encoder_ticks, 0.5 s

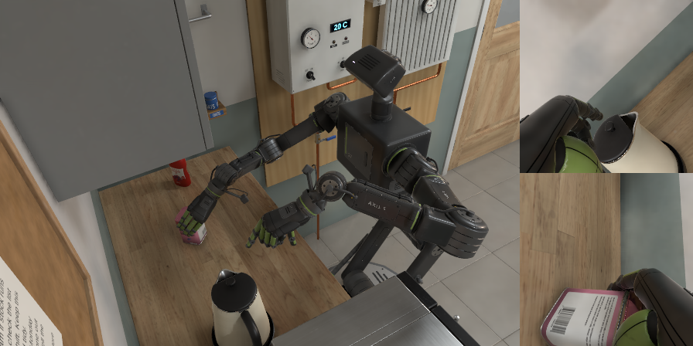R joints 55 20 -46 80 25 -64 -21, 674 -132 979, 47 -39 -79, 65 76 1, 68, tips 15 8 125, 21 91 126, 5 92 126, -12 92 122, -28 103 103. L joints 128 65 -105 111 78 -62 43, 524 273 1220, 27 -3 -96, -95 14 -27, 72, tips 15 13 123, 15 -106 124, 6 -44 74, -10 -40 66, -22 -39 59. Torso joints 463. Base. Camera 735 930 2002, -23 -75 -62, -93 36 -9
2672,2274,1528,2961,2333,1318,1810,68,15,8,125,21,91,126,5,92,126,-12,92,122,-28,103,103,3501,2793,857,3314,2930,1345,2538,72,15,13,123,15,-106,124,6,-44,74,-10,-40,66,-22,-39,59,463,0,0,2048

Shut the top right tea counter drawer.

2672,2274,1527,2960,2331,1321,1809,53,15,37,121,20,75,126,5,89,126,-12,90,122,-27,103,102,3500,2791,857,3312,2930,1346,2537,72,15,13,123,15,-106,124,7,-44,74,-10,-40,65,-22,-39,59,463,0,0,2048
